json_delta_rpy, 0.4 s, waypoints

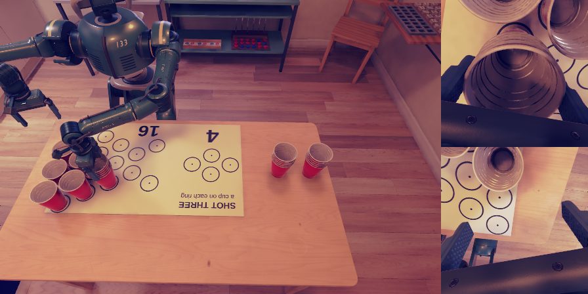R 378 -237 251, 0 0 -100, 34 -94 0, 110. L 518 -25 137, 0 0 -100, -99 -17 0, 93. Base. Camera 1020 452 975, -58 0 -81, -1 100 1

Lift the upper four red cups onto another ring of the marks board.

{"right": {"rotation": {"roll": -0.1, "pitch": 0.0, "yaw": 0.0}}, "left": {"position": {"x": 1.0, "y": -0.1, "z": 11.6}, "grip": 0.83}}
